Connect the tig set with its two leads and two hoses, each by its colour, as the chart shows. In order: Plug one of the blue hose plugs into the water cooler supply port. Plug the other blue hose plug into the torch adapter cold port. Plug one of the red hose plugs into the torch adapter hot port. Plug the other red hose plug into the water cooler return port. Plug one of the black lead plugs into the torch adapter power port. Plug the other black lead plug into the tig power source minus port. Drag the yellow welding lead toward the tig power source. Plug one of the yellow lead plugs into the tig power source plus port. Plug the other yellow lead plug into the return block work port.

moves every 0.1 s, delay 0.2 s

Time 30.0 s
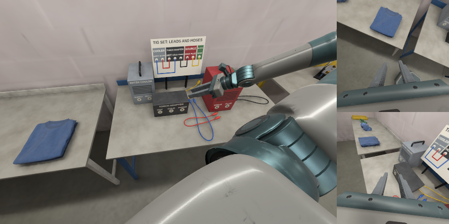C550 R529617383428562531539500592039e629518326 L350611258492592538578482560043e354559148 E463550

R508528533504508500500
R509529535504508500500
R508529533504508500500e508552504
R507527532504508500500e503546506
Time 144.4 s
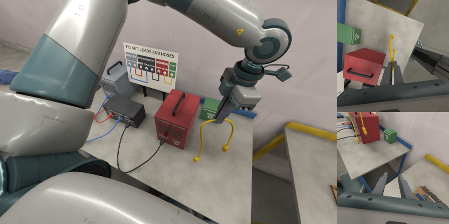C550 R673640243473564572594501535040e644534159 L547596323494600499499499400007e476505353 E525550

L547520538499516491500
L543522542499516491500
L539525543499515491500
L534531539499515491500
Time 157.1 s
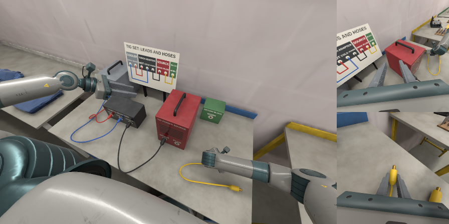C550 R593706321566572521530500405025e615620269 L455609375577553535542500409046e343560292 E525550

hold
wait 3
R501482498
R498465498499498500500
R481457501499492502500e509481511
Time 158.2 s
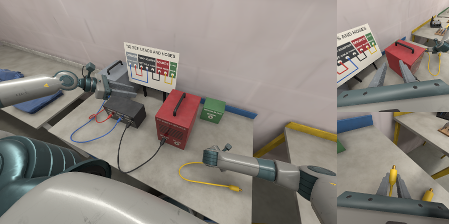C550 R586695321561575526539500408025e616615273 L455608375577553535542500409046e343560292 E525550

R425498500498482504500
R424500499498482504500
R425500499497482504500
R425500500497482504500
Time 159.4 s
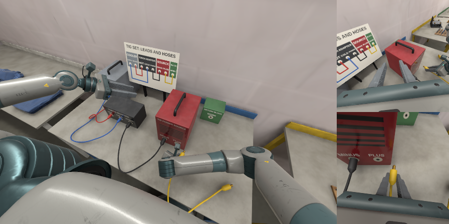C550 R513694324529583547586499449025e575620293 L455609375577553536542500409046e343560292 E525550

R493501513
hold
hold
R501499499
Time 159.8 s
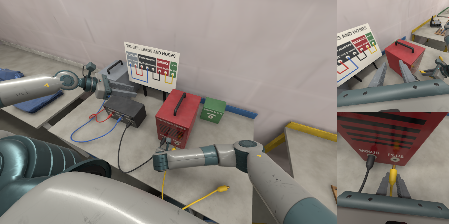C550 R506695331522585548591500459025e573617295 L455609375577553535542500409046e343560292 E525550

hold
hold
hold
R505499505502501499500
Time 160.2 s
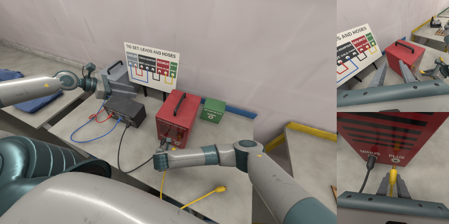C550 R506695331522585548591500459025e573617295 L455609375577553535542500409046e343560292 E525550

R508500511503501499500
R510500515
R510499516
R510499518
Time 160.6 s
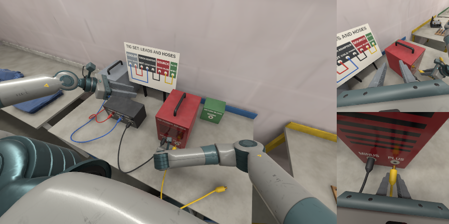C550 R508696334523584550591500458025e574617295 L455609375577553535542500409046e343560292 E525550

R510498521
R511498521
R510499520
R510499518
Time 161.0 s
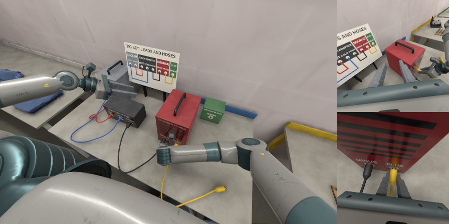C550 R510696339523584549591500458025e576615297 L455608375577553536542500409046e343560293 E525550

R507499513
R504499506
R501499499
R500499497
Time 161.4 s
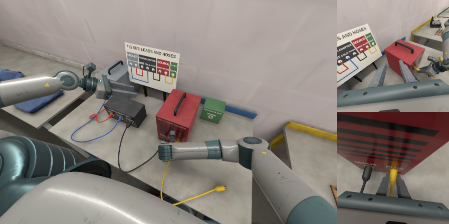C550 R511696342522585548591500458025e577614298 L456608376577553536542500409046e344560294 E525550

hold
R500499497
hold
hold
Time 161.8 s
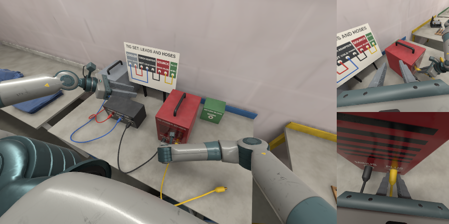C550 R510696339522584549591500458025e576615296 L455609375577553535542500409046e343560292 E525550

hold
hold
R500499497501501499515
hold
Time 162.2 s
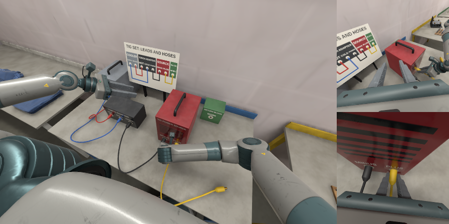C550 R510696340523584550591500458027e576615296 L455609375577553535542500409046e343560292 E525550

hold
R500499499500500500500
R500497498
R498486494
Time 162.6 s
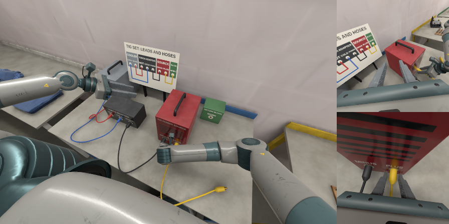C550 R510696339524583550591500458040e575615296 L455609375577553536542500409046e343560292 E525550

R496473488
R492461484501497503500
R490456482502495506503
R490457484502491510500
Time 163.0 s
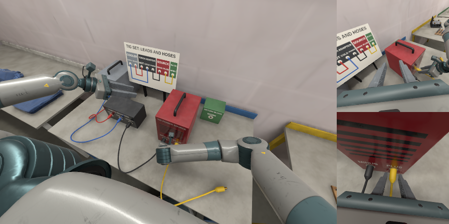C550 R508687336521584551591502459040e576613297 L455609375577553535542500409046e343560292 E525550

R490462487502488512500
R491466489502486514500
R490468490502486515500
R490468489502486516500
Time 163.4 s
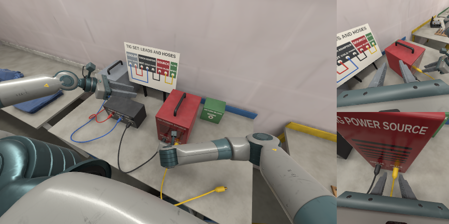C550 R505676332506584554594513470043e586608298 L455609375577553535542500409046e343560292 E525550

R490469489501486515500
R491471489501486514500
R492475491500488512500
R495483493500492508500
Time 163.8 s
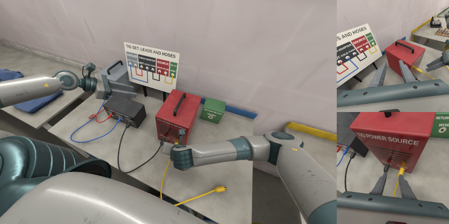C550 R502666329483582554594530485043e598603296 L455609375577553535542500409046e343560292 E525550

hold
hold
hold
hold
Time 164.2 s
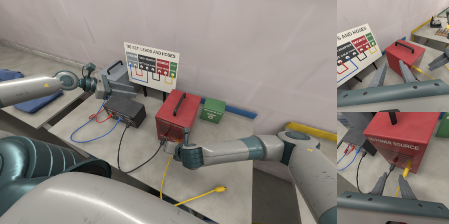C550 R500662328473581553593536492043e603601294 L455609375577553535542500409046e343560292 E525550

hold
R501500498
R503503496498502500500e499498502
R506510492496505500500e498499502
R511517487493509499500e496499503
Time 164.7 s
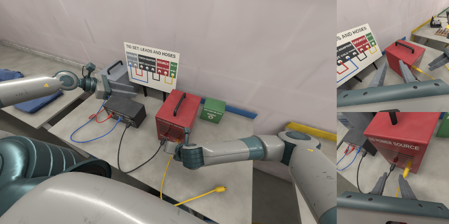C550 R501662328473581553593536491043e603601294 L455609375577553536542500409046e343560292 E525550

R517525480490513498500e494500503
R524531474487518497500e493500503
R531537468485523495500e491501504
R538540463485527493500e490501505
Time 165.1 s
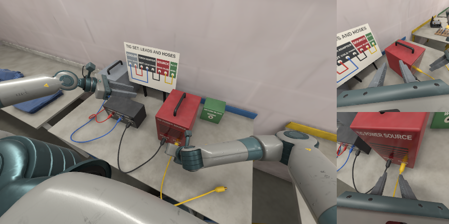C550 R505669323481586547591533476043e602601295 L455608375577553535542500409046e343560292 E525550

R544541459485530490500e488501506
R550538456486532488500e488501506
R555535455488534486500e487500506
R560530454491535484500e487500506
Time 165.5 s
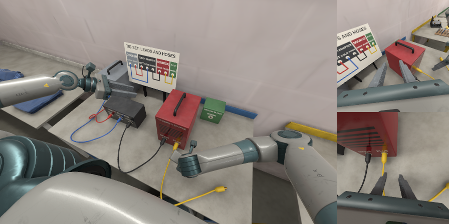C550 R521685308506594532578516439043e599601296 L455609375577553536542500409046e343560292 E525550

R562523455494535481500e486501506
R563516457498534480500e486501506
R562509460501532479500e487500506
R558504464503529479500e487501505
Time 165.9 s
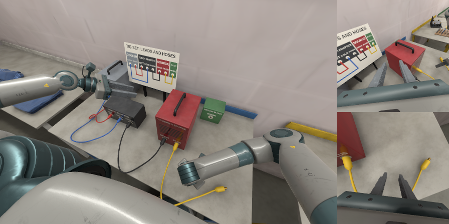C550 R538692296531593520553500415043e595602298 L455609375577553536542500409046e343560292 E525550

R553499469505525479500e488501505
R547495474506522481500e489501504
R540493479507518483500e491500504
R533492484506514486500e493500503
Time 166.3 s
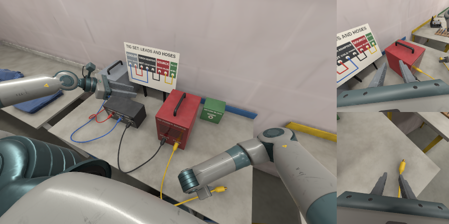C550 R556693285556582511525496403043e592602299 L455609375577553536542500409046e343560292 E525550

R525493488505510489500e494500502
R516495492503506493500e496500502
R508497496502503496500
hold
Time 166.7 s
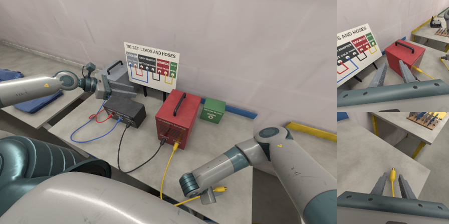C550 R565691281568573507511499401043e590602300 L455609375577553535542500409046e343560292 E525550

hold
hold
R507511499
R513523500500498501500
R518532501
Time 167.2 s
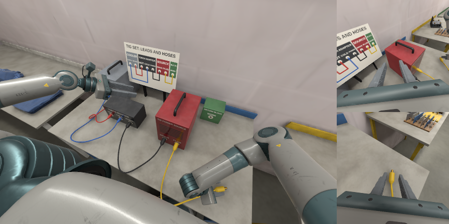C550 R566690281569572507510500401043e590602300 L455608375577553535542500409046e343560292 E525550

R517534501500497502500
R512532500
R506527500
R502517500
